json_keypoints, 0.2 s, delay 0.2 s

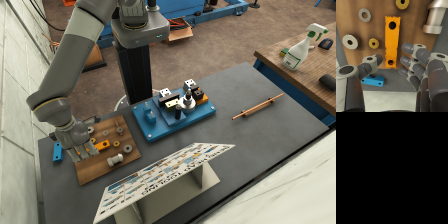R 552 -434 71, 0 0 -100, 100 0 0, 38, tips 0 -32 175, 30 29 178, 0 29 178, -30 29 178. Base. Camera 967 -287 729, -51 29 -81, 47 88 2
{"arm": {"points": [552.2, -433.6, 191.5, 523.4, -433.9, 71.5, 581.1, -433.7, 71.5], "thumb": [0.0, -32.2, 175.1], "index": [30.3, 28.7, 177.6], "middle": [0.0, 28.8, 177.6], "ring": [-30.3, 28.6, 177.7]}, "base": [0.0, 0.0, 0.000]}

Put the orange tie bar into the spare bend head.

{"arm": {"points": [551.0, -436.3, 174.7, 520.1, -436.8, 54.7, 582.0, -436.6, 54.8], "thumb": [0.0, -33.7, 175.9], "index": [30.3, 31.5, 178.0], "middle": [0.0, 31.6, 178.1], "ring": [-30.3, 31.3, 178.0]}}
